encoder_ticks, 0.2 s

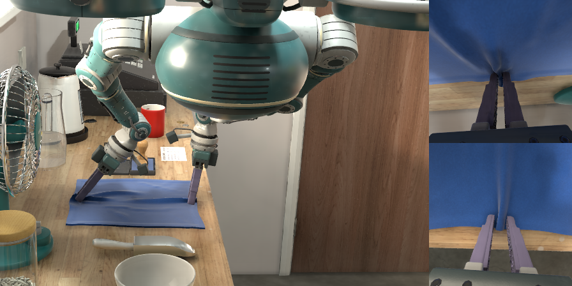R joints 50 -5 -83 46 -122 63 -34, 339 37 17, 1 15 -99, 100 -5 0, 20. L joints 65 20 -125 58 -116 71 -29, 344 315 17, 0 60 -80, -100 -1 -1, 8. Torso joints 770. Camera -1272 170 697, 94 -11 -31, -10 -99 5
2617,1993,1106,2575,662,2766,1660,20,2786,2281,621,2708,729,2851,1723,8,770

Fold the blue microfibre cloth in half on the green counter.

2615,2000,1105,2587,660,2766,1666,10,2785,2282,621,2710,728,2847,1724,8,769
